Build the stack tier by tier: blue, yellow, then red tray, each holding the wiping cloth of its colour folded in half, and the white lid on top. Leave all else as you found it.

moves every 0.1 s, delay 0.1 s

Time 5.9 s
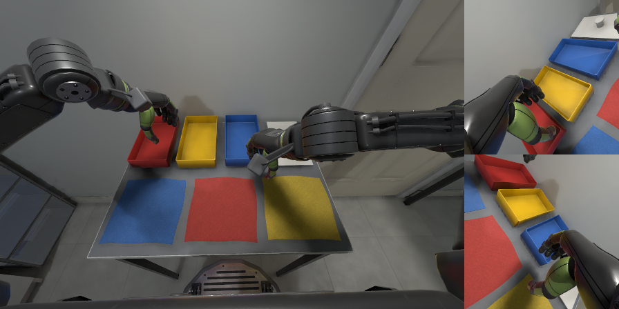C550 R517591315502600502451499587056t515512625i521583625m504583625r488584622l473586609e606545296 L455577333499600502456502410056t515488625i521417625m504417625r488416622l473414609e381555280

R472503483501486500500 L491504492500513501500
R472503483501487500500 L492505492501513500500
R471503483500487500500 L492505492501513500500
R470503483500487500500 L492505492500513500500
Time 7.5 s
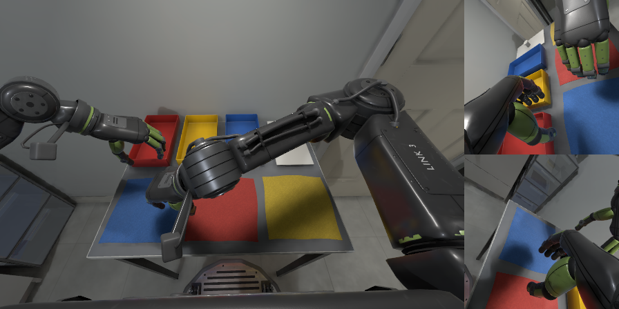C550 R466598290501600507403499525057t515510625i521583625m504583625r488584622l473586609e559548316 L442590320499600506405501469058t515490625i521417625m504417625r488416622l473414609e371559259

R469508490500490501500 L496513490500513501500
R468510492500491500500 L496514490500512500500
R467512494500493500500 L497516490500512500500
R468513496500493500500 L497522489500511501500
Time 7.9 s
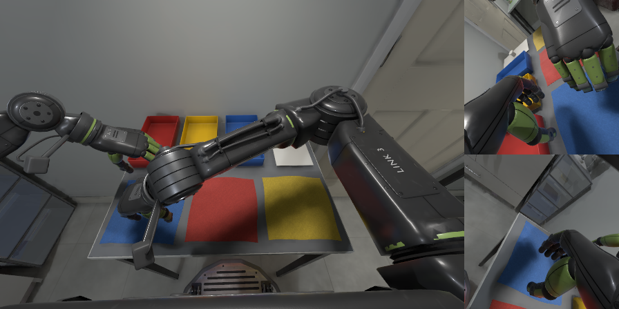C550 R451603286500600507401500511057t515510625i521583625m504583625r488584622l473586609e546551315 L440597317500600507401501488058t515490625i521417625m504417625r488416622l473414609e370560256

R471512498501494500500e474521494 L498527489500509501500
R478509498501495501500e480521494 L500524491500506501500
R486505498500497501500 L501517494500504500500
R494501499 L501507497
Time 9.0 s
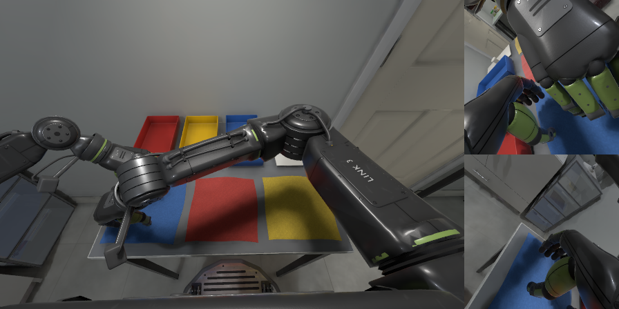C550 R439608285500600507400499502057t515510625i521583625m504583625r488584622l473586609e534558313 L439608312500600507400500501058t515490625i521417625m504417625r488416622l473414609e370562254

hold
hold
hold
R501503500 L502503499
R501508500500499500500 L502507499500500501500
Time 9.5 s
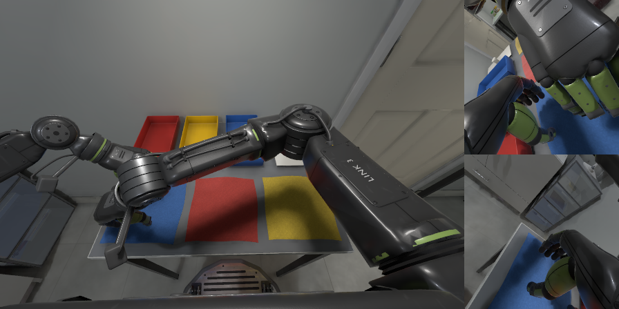C550 R439608285500600507400499502057t515510625i521583625m504583625r488584622l473586609e534558313 L439608312500600507400500501058t515490625i521417625m504417625r488416622l473414609e370562254

R502513500e500517498 L503512499
R502516500e502526497 L504515499
R502515500e501524496 L503513499
R502509500e500516496 L501508500
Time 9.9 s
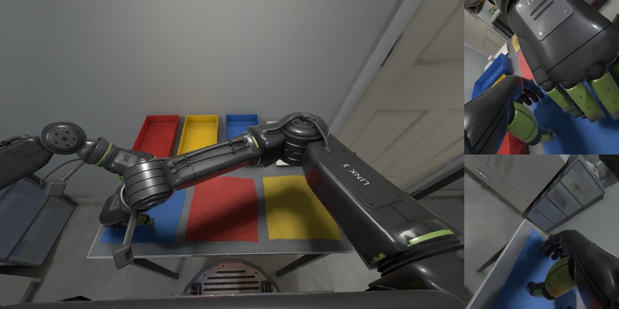C550 R439613286500600507400500501057t515510625i521583625m504583625r488584622l473586609e535564312 L440613312500600507400500501058t515490625i521417625m504417625r488416622l473414609e370564255

R502504500e500509498 L501504500
L501501499
hold
hold
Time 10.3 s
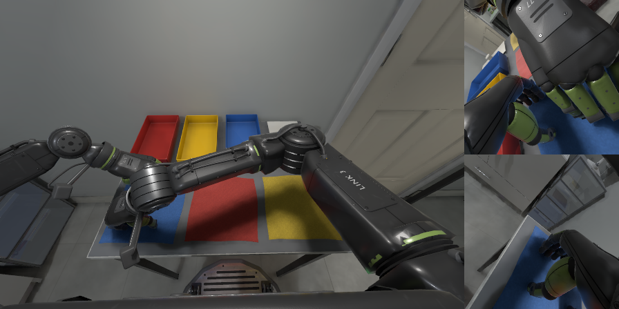C550 R440615286500600507400500501057t515510625i521583625m504583625r488584622l473586609e536569311 L440615312500600507400500501058t515490625i521417625m504417625r488416622l473414609e370564255

hold
R500501499 L501500499
R500502499 L501501499
R501502499 L501502499
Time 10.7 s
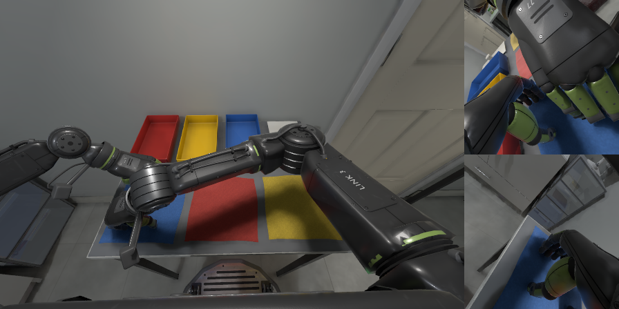C550 R440616286500600507400500501057t515510625i521583625m504583625r488584622l473586609e535569311 L440615312500600507400500501058t515490625i521417625m504417625r488416622l473414609e370564255

R501502499 L501502500
R501503499 L501502500
R501502500 L500502500
R501503500 L500501499
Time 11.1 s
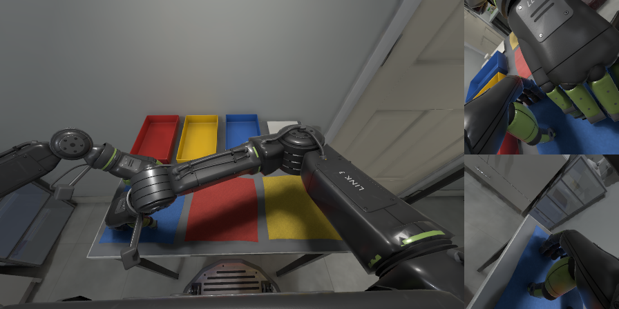C550 R439617286499600507400499501057t515510624i521583625m504583625r488584622l473586609e535569311 L440617313500600507400500501057t515490625i521417625m504417625r488416622l473414609e371565255

Ri500501501 Li500499501
hold
L501501500500500501500
hold
Ri500502500
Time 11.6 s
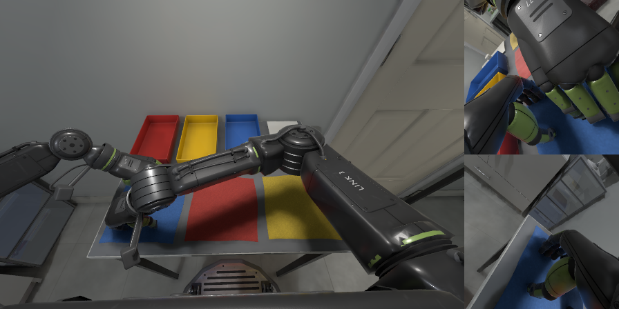C550 R439617286499600507400499501057t515510624i521582626m504583625r488584622l473586609e535570311 L440616313500600507400500501057t515490625i521417626m504417625r488416622l473414609e370565255

Rt501501500
Ri500503500 L500502500500500500500
L500502500500500499500i500498500
Ri501503500
R501502500t501501500
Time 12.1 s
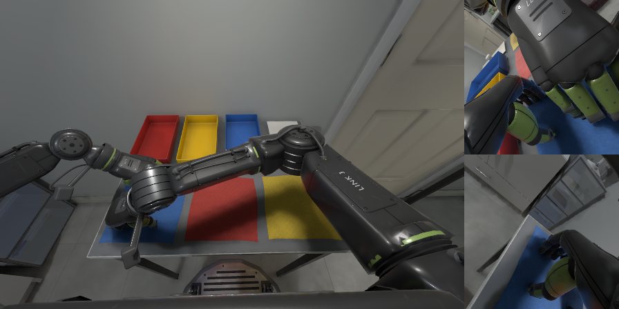C550 R439617286499600507400499501057t515510624i521582626m504583625r488584622l473586609e535570311 L440617313501600507400501501057t515490625i521418626m504417625r488416622l473414609e370565255

Li500498500
Ri500503500
hold
Li500498500
Rt500506500i500496500m500495500r500495500l500495500 Lt500495500i500504500m500505500r500505500l500505500
R501503500t500505500
Ri500495500m500495500r500495500l500495500 L501502499i500505500m500505500r500505500l500505500
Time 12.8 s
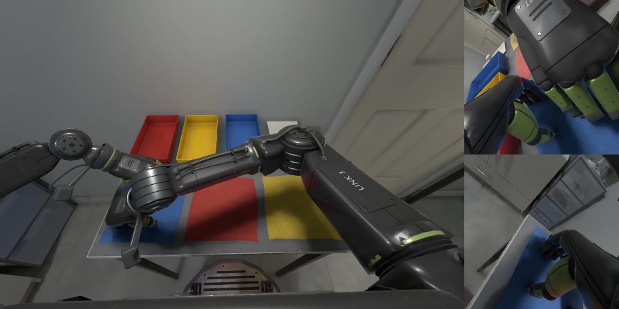C550 R439617286499600507400499501057t515510624i521583625m504582625r488583622l473585609e535570311 L440617313501600507400501501057t515489624i521417626m504418625r488417622l473415609e370565255

Ri500495500m500495500r500495500l500495500 Lm500505500r500505500l500505500
Rm500495500r500495500l500495500 L500503500i500505500m500505500r500505500l500505500
Rm500495500r500495500l500495500 Lt500495500m500505500r500505500l500505500
Rt500501500i500495500m500495500r500495500l500495500 Lm500505500r500505500l500505500
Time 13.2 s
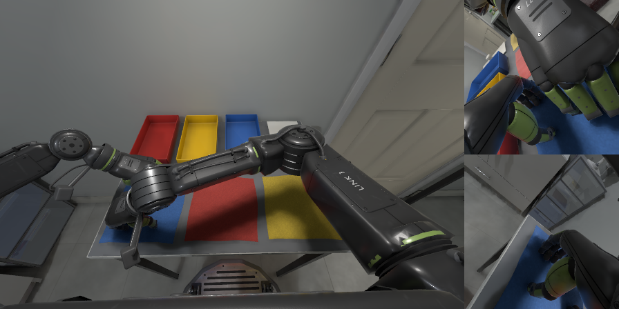C550 R439617286499600507400499501052t515510624i521581625m504574625r488575622l472577609e535570311 L440617313501600507400501501051t515488625i521418626m504426625r488425622l472423609e370565255

Rm500495500r500495500l500495500 Lt500495500m500505500r500505500l500505500
Ri500499500m500495500r500495500l500495500 L500502500m500505500r500505500l500505500
Rm500495500r500495500l500495500 Lt500494500m500505500r500505500l500505500
Rm500495500r500495500l500495500 Lt500494500i500500499m500505500r500505500l500505500
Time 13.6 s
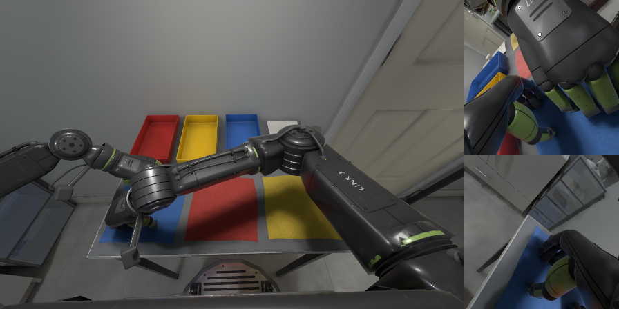C550 R439617286499600507400499501050t515510624i521581626m504568625r488569622l472571609e535570311 L440617313501600507400501501047t515487625i521418626m504432625r488431622l472430609e370565255

R502503500m500495500r500495500l500495500 Lt500493500m500505500r500505500l500505500
Rm500495500r500495500l500495500 Lm500505500r500505500l500505500
Rm500495500r500495500l500495500 L501503499t500493500m500505500r500505500l500505500
Rm500495500r500495500l500495500 Lt500492500i500500501m500505500r500505500l500505500
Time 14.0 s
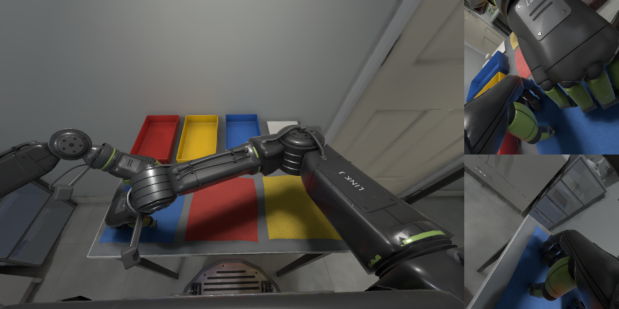C550 R439617286499600507400499501046t515510624i521581625m504562625r488563622l472564609e535570311 L440617313500600507400500501042t515485625i521418625m504438625r488437622l472436609e370565255

Rm500495500r500495500l500495500 Lm500505500r500505500l500505500
Rm500495500r500494500l500495500 Lt500490500m500505500r500505500l500505500
Rt501507500m500499500r500508500l500507500 L502503500t500494499i500511500m500491500r500491500l500493501
Rt501515499i500494500m500498499r500506500l500507500 Lt501493499i500513500m500484500r500485500l501488500
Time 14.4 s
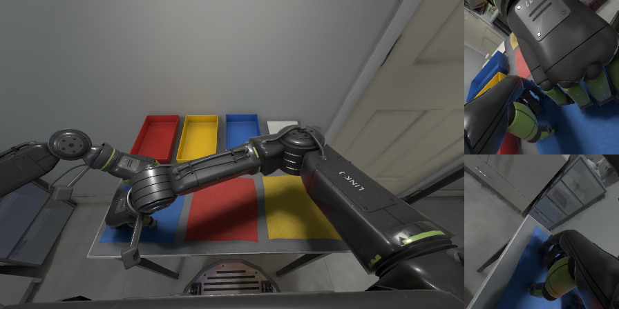C550 R439617286499600507400499501044t515510624i521581625m504557626r488557622l472559609e535570311 L440616313500600507400500501039t515484625i521418626m504443626r488442622l472441609e370565255

Rt501522497i500490499m500497498l501506500 L502502500t501492498i500514499l500488500
Rt501521497i500489499m500496498r500499500l501500500 Li500513499l501492499
Rt501512498m500496499r500497500l500497500 Lt500499500i500512499l500494500
Rt500501500m500497500r500495500l500495500 Lt500502501i500510499
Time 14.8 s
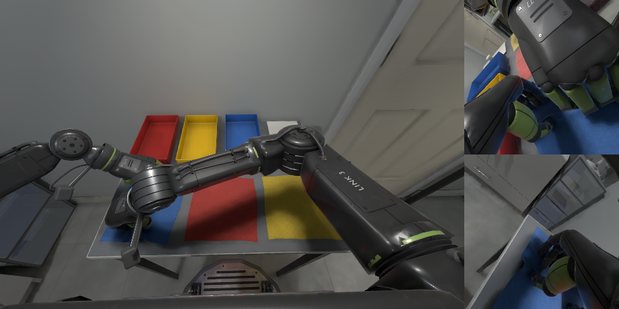C550 R439617286499600507400499501020t515530622i521577625m504553624r488563622l473565609e535570311 L441616313502600507400502501034t515476624i521426626m504428626r488428622l473428609e370565255

Rt500496502m500498501 Li500509498l500498500
Rt500495502i500495500r500497500l500497500
Rm500499501r500498500l500498500
Rr500497500l500497500 Lt499504500i500496500
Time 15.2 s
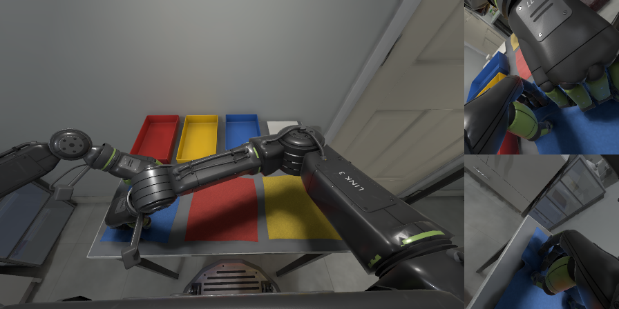C550 R439617286498600507400498501020t515528623i521576625m504551625r488558622l472560609e535570311 L440617313501600507400501501029t515476624i521435624m504427626r488427622l473425609e370565255

Ri500495500m500498500 Li500493501
Rl500498500 Lt499506500
Rr500499500 Li500496501
Rr500499500l500499500 Lt500506501i500496501
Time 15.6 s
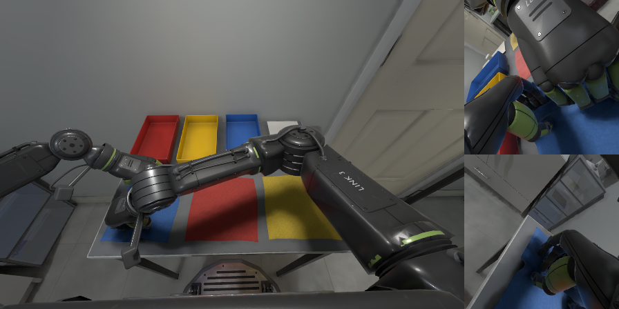C550 R439617286498600507400498501020t515527624i521576626m504549625r488556622l472557609e535570311 L440617313501600507400501501032t515477624i521431624m504427626r488427622l473425609e370565255

Lt500506501i500495501
Rt500498501
Li500494501
Ri500495500r500499500l500499500
Rt500504499i500491499m500497500 Lt500498501i500502501m500506500r500506500l500504500
Rt501514496i500486497m500494498l500499500 Lt500496501i500503501
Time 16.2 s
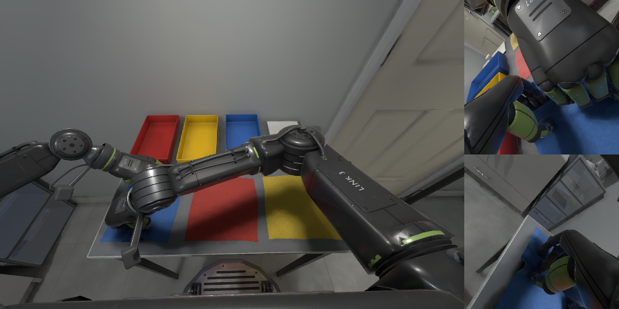C550 R439617286498600507400498501019t515528624i521575626m504549625r488555622l472557609e535570311 L440617313501600507400501501035t515478624i521429625m504427626r488427622l473425609e370565255

R503502500t502525491i500480495m501491496r500499500l500499500 Lt500496500i500504500m500506500r500506500l500505500
Rt503525490i500479495m501492496r500498500l500498500 Lt500493500i500507500m500506500r500506500l500505500
R501501499r500497500l500497500 Lt500492499m500506499r500506500l500505500
R500502499t501515494 L500501499i500507500m500506500r500506500l500505500
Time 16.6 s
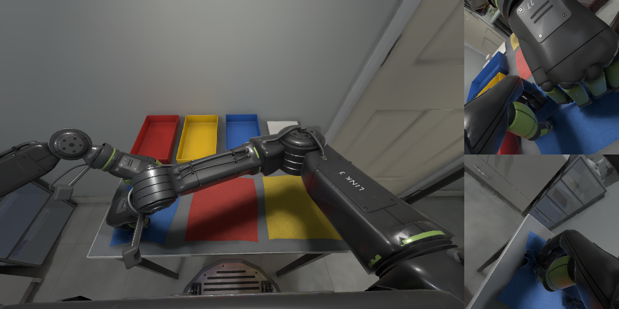C550 R440617286499600507400499501000t517541620i521560623m505545624r488554622l472555609e536570311 L440616313501600507400501501030t515477625i521431626m504434626r488434622l472430609e370565255

Rt500515494i499494499r500497500l501497500 Lt500494500i500509499m500505500r500506500l500505500
Rt500516493i499493498r500497500 Li500510499m500505500r500506500l500506500
Ri499492498l500497500 Lt500496500i500505499m500506500r500506500l500506500
Rt500516492i499491497r500498499 Lt500495500m500505500r500506500l500506500
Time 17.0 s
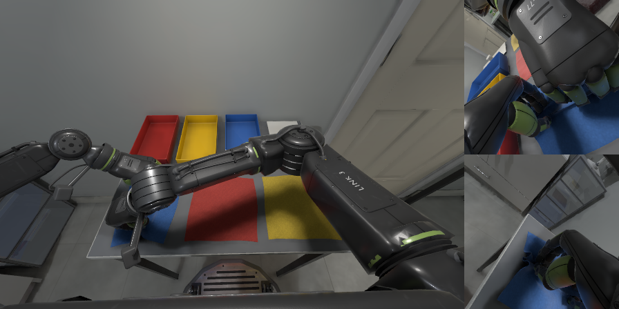C550 R439617286499600507400499501000t518544620i521557623m507546625r488550622l473552609e535570311 L440616313502600507400502501015t515468625i521436627m504441626r488442622l472437609e370565254

Lt500494500m500505500r500506500l500506500
Rr500499500 Lm500506500r500506499l500506500
Rt500517492 Lt500494500m500506500r500505499l500506500
Lt500494500m500506500l501506500
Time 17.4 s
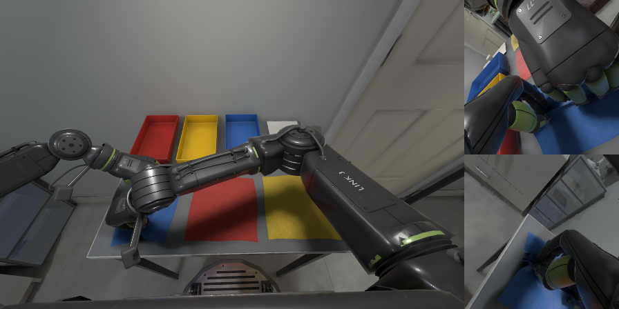C550 R439617286499600507400499501000t518544620i521557623m507545625r488548621l472550609e535570311 L440616313502600507400502501006t515463625i521436626m504448626r487450622l472445610e370565254

Lt500493499m500504499
Lt500493499
Lt500493498i500506498m500502498r500499500l500500499
Lt501484493i500512496m500505497
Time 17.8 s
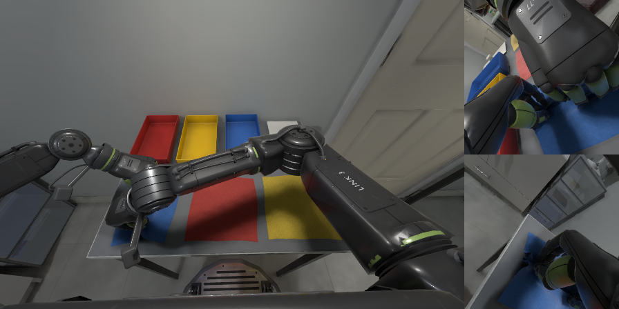C550 R439617286499600507400499501000t518544620i521557623m507545625r488547622l472550609e535570311 L440616313502600507400501501000t515457625i521436626m504452626r487453621l473451610e370565254

Lt503475487i499518494m501508496
Lt503473485i499517494m501509496
hold
Lt502481489
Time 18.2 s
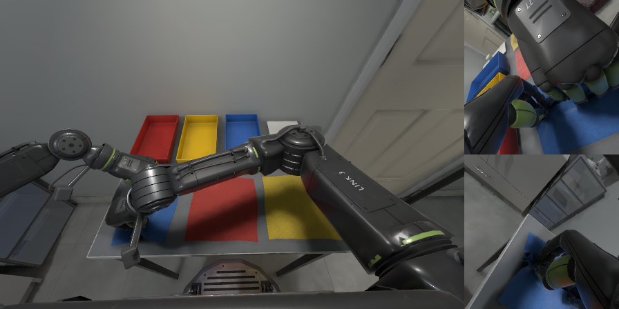C550 R439617286499600507400499501000t518544620i521557623m507545625r488547622l472550609e535570311 L440616312501600507400501501000t517447621i521442625m504456624r487452621l472450609e370565254

hold
hold
hold
R501501498
hold
R501501499
R501500499
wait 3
R501498498 L501498499
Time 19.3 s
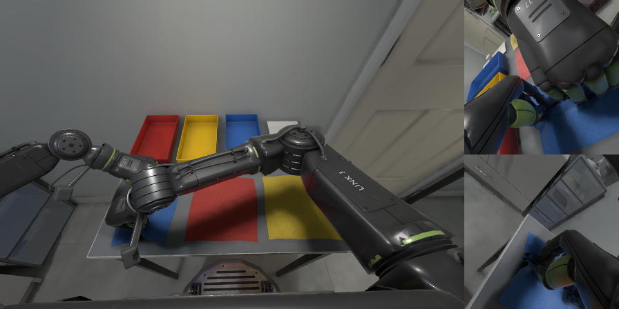C550 R439617286499600507400499501000t518544620i521557623m507545625r488547622l472550609e535569311 L440616312501600507400501501000t515444620i521441625m504459622r488452621l472450609e370565254

R501495498 L501494499
R501490498 L501489500
R501486499 L501485500
R501484499 L501484500
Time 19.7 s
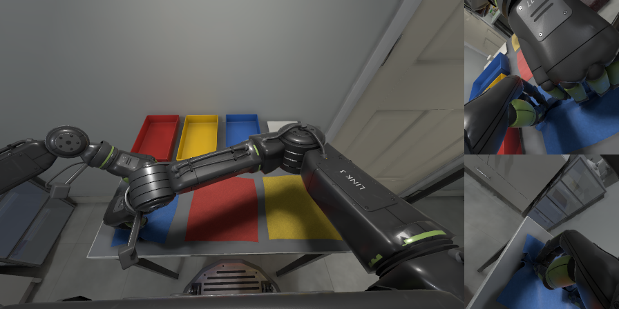C550 R440614286500600507400500501000t518544620i521557623m507545625r488547622l472550609e535569311 L440614312501600507400501501000t515444620i521441625m504459622r487452621l472450609e370564254

R501483499 L500483500
R501482499 L500483499
R501482499 L501483499500500501500
R501483499 L502483499m500498498r500497500l500497500
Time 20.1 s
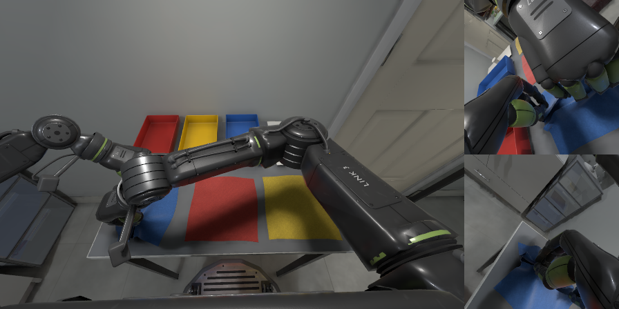C550 R440607286499600507400499501000t518544620i521557623m507545625r488547622l472550609e535565312 L440607313501600507400501501000t515444620i521441625m504459622r487452621l472450609e370563254

R501483499 L502483499
R500483500e497479502 L501483499m500499499
R500483500i500490496e497472502 L501482499
R501484499e498475501 L501482499m500500501
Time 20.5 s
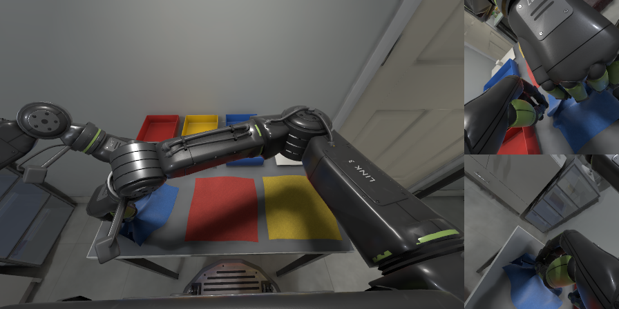C550 R439600286500600507400499501000t517546620i520558624m505539621r488547622l472550609e534559313 L440600313500600507400500501000t515444619i521441625m504458621r487449621l472447609e370561255

R501485499e497479500 L501484500
R501489499e498484500 L501488500
R502492500e498487499 L501492499
R501495499501500500500
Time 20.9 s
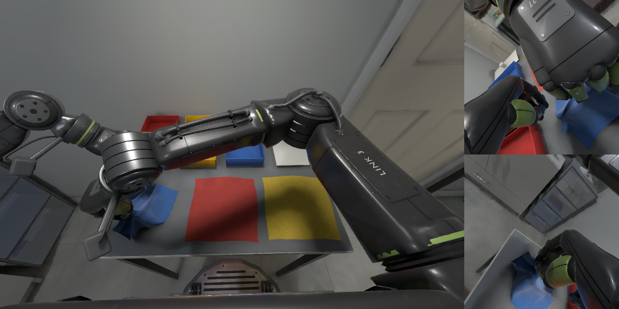C550 R439595286500600507400500501000t517547619i521558624m505538621r488547622l472550609e534551313 L440595313500600507400500501000t515444619i521441625m504458621r487449621l472447609e370561256

hold
R501499499500500500500
hold
hold
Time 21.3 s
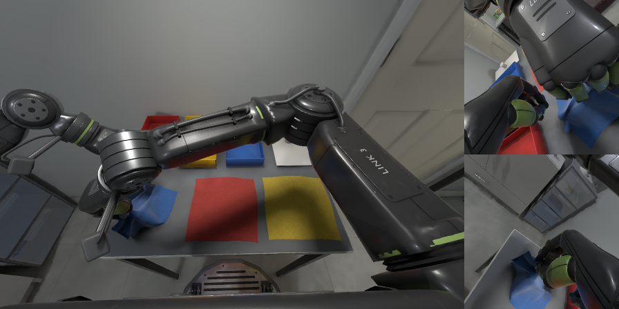C550 R440595286500600507400500501000t517547619i521558624m505538621r488547622l472550609e534548313 L440594313500600507400500501000t515444619i521441625m504458621r487449621l472447609e370560257

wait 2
L500502499499499501500t503488493i499512495m500497501r500498501l500498501
L500505498497499501500t501509502i499498499m499484504r499486502l498488503
L500510497494499500500t500535506i500483501m499465505r500476502l498476502
L500514497492499500500t499547506i500479501m498463505r500474500l499474500
